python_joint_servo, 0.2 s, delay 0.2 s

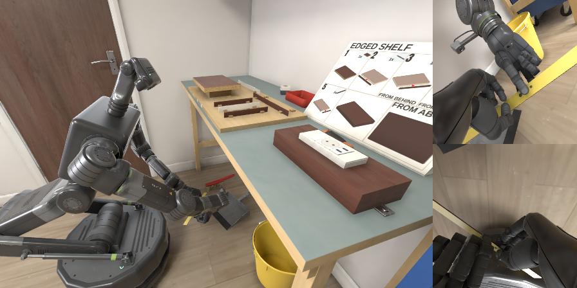R joints 73 -1 -82 35 -91 78 -121, 425 45 262, -87 44 -24, 18 -17 -97, 0, tips 16 38 124, 28 50 125, 4 49 124, -10 40 60, -21 40 54. L joints 24 32 -49 98 -31 -24 58, 446 89 256, 25 -14 -96, -85 44 -29, 0, tips 19 -38 106, 19 -58 108, 6 -43 74, -10 -40 66, -21 -39 60. Torso joints 5. Base. Camera 443 -743 1147, 13 86 -49, 98 -17 -3
right.servo_j([1.281, -0.020, -1.430, 0.609, -1.585, 1.360, -2.118])
right.gripper.move(0.000)
right.move_thumb(0.016, 0.038, 0.124)
right.move_index(0.028, 0.050, 0.125)
right.move_middle(0.004, 0.049, 0.124)
right.move_ring(-0.010, 0.040, 0.060)
right.move_little(-0.021, 0.040, 0.054)
left.servo_j([0.415, 0.552, -0.861, 1.704, -0.548, -0.419, 1.005])
left.gripper.move(0.000)
left.move_thumb(0.019, -0.038, 0.106)
left.move_index(0.019, -0.058, 0.108)
left.move_middle(0.006, -0.043, 0.074)
left.move_ring(-0.010, -0.040, 0.066)
left.move_little(-0.021, -0.039, 0.060)
torso.move(0.005)
base.move(0.000, 0.000, 0.000)

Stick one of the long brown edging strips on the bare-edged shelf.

right.servo_j([1.281, -0.017, -1.429, 0.612, -1.585, 1.360, -2.119])
right.move_thumb(0.018, 0.066, 0.111)
right.move_index(0.020, 0.037, 0.119)
right.move_middle(0.005, 0.037, 0.117)
right.move_ring(-0.010, 0.041, 0.057)
right.move_little(-0.021, 0.040, 0.052)
left.servo_j([0.417, 0.570, -0.848, 1.691, -0.542, -0.392, 1.011])
left.gripper.move(0.001)
left.move_thumb(0.017, -0.036, 0.107)
left.move_index(0.019, -0.057, 0.108)
